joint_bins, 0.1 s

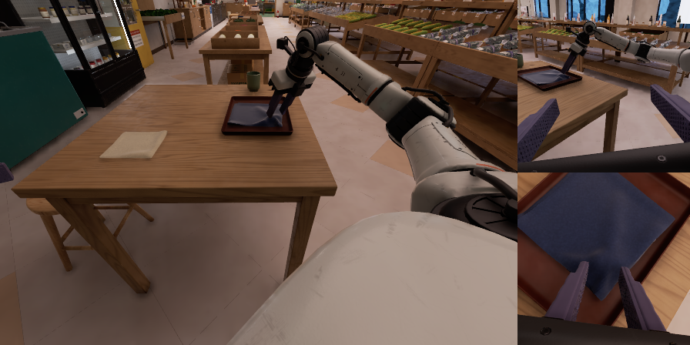R joints 70 70 -46 72 -111 81 11, 571 -599 51, 49 -13 -86, -26 -96 0, 43. L joints 51 35 -26 96 -54 74 -37, 449 39 194, -13 -99 -10, -97 11 21, 128. Torso joints 95. Camera 130 -61 354, 54 -55 -64, -71 -70 0

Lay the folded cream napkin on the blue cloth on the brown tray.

135 122 127 132 122 136 138 86 128 128 128 128 128 128 128 255 128
